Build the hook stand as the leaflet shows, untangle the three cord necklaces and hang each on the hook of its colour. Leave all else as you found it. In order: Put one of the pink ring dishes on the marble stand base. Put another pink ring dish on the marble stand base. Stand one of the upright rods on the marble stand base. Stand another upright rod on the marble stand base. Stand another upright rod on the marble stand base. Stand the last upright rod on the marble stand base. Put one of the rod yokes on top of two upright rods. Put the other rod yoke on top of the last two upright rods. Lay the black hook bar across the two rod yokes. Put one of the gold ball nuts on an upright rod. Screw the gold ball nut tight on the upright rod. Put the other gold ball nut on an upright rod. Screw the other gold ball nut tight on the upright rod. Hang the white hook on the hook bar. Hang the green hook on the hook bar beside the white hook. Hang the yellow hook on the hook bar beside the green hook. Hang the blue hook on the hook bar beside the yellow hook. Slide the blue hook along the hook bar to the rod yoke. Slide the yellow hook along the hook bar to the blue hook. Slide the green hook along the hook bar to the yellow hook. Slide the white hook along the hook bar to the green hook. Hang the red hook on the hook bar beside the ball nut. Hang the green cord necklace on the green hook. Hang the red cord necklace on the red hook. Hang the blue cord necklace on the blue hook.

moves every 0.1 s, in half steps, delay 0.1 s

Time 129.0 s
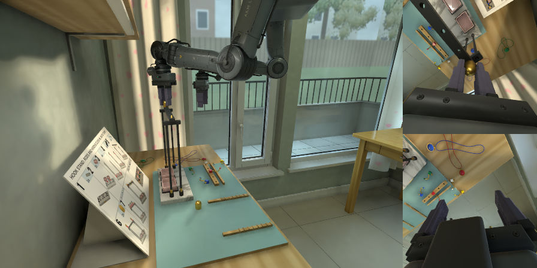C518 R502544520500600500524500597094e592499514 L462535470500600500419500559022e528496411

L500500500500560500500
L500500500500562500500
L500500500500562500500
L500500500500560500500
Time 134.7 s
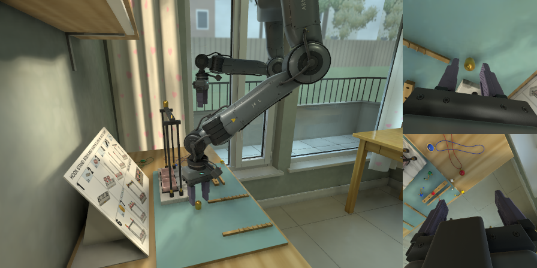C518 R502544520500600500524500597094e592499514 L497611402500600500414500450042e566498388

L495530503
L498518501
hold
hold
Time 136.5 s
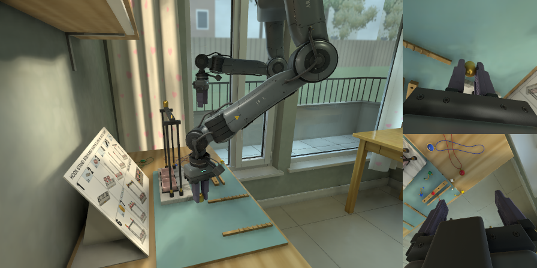C518 R502545520500600500524500597094e592499514 L499599398498600497414497449022e575495385

L483402480482502513500
L476392482480502514500
L473388486481504511500
L474390492483504510500
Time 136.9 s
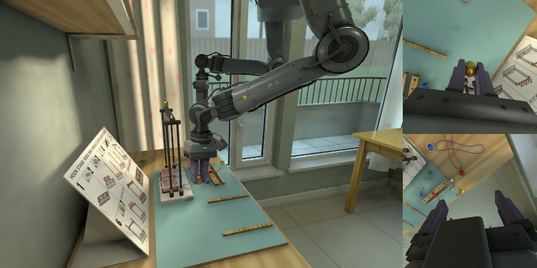C518 R502545520500600500524500597094e592499514 L495576394488598484414482453022e578490367

L474392499488502507500
L474390506495502503500
L471392514500504500500
L472394519503504498500
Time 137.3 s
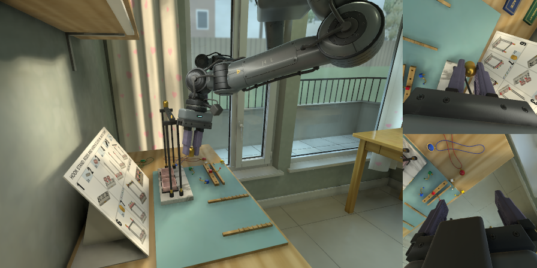C518 R502544520500600500524500597094e592499514 L490555395484597479414476455022e570486354

L468398525506502494500
L466406534509500492500e469532546
L467428538511500491500e462534554
L469454539513498490500e461532560
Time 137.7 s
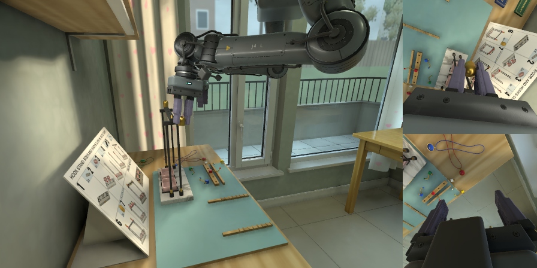C518 R502545520500600500524500597094e592499514 L483534401488598485412483455022e564492363

L472482544515496489500
L474502547515494489500
L478508545513494490500
L483508538512494493500
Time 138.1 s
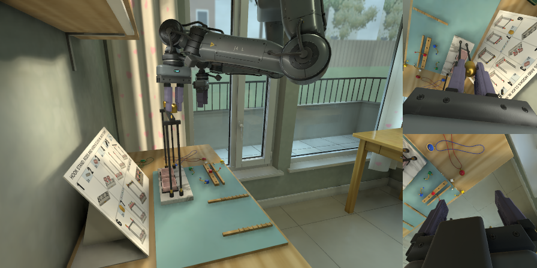C518 R502544520500600500524500597094e592499514 L478530411497600496413495451022e557497377

L490506522507496496500
hold
L499500498500500500500
hold
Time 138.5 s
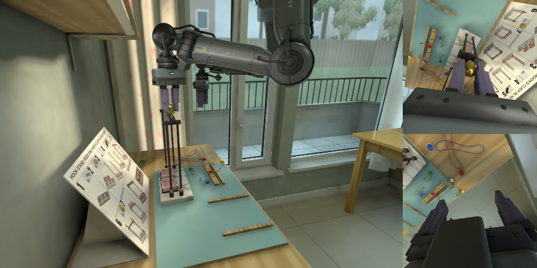C518 R502545520500600500524500597094e592499514 L476531415500600500414500449022e556498381

hold
L500504500
L502510499
L502512499
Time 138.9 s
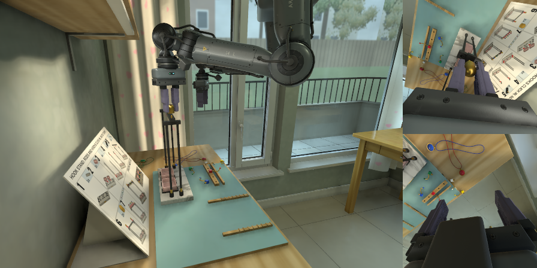C518 R502544520500600500524500597094e592499514 L476532415500600500414500449022e556498381

L502512499
L500510500
L500510500
hold
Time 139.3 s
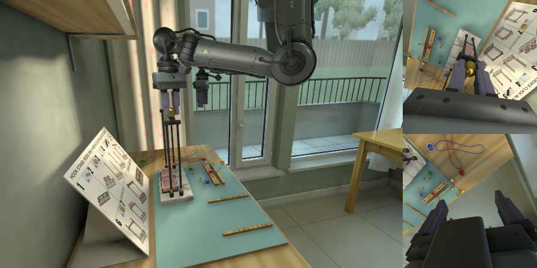C518 R502544520500600500524500597094e592499514 L476535414500600500414499449022e557498381

L500504500
hold
hold
L500504500502542499500
L500504500500582500500
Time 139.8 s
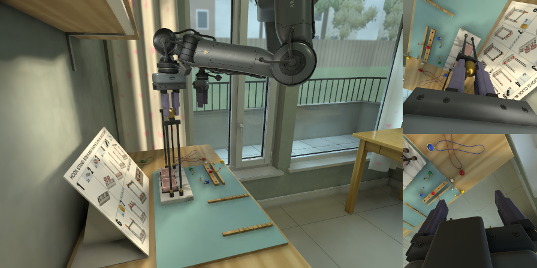C518 R502545520500600500524500597094e592499514 L476535414499600500412499453022e558499383

L501504502500596500500
L502504499499600498500
L502504499499600498500
L502504499500600500500
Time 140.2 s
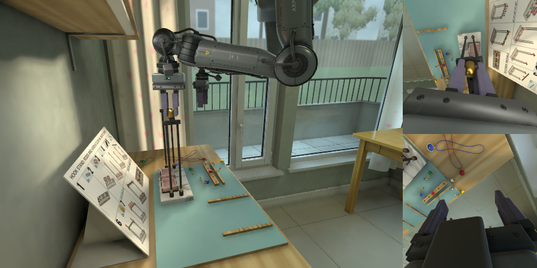C518 R502545520500600500524500597094e592499514 L476535414500600500403500523022e561499389

L502504499500598500500e509500523
L502504499499598498500
L500504500499600498500
L502504499498600501500
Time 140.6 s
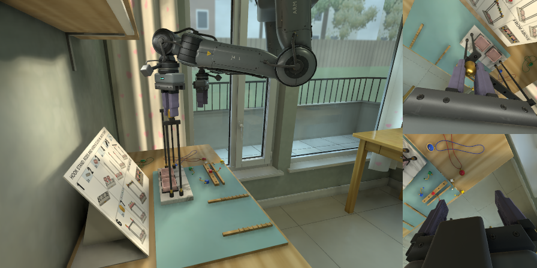C518 R502544520500600500524500597094e592499514 L476535415500600500443500582022e562499395

L502504499500600500500
L501504497499592498510
L499502498497560499509
L502500499500518500500
